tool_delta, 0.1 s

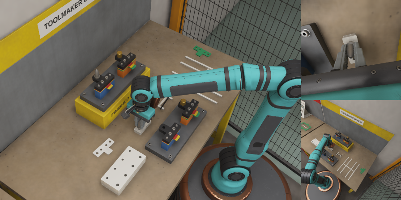R 36 1244 937, 0 100 0, -84 0 55, 15. Camera 1292, 5 76 65, 100 -7 0

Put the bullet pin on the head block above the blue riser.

R499499493500500500485
